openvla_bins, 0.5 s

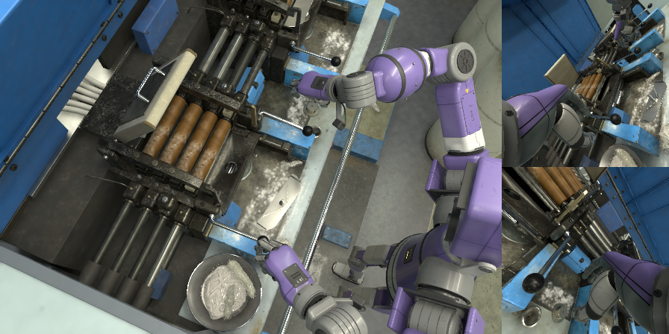R 165 -189 1042, 13 8 99, -87 -47 16, 58, tips 15 10 125, 24 84 125, 6 83 125, -10 40 66. L 36 202 807, -43 16 89, 38 93 1, 30, tips 15 -24 124, 23 -70 125, 6 -70 125, -10 -40 66. Base. Camera 1067, -1 -38 -93

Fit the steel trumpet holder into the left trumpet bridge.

144 102 155 91 125 189 155 128 128 128 128 128 128 128 128 128 128 128 128 128 128 128 128 128 128 81 128 128 128 128 128 128 128 128 128 128 128 128 128 128 128
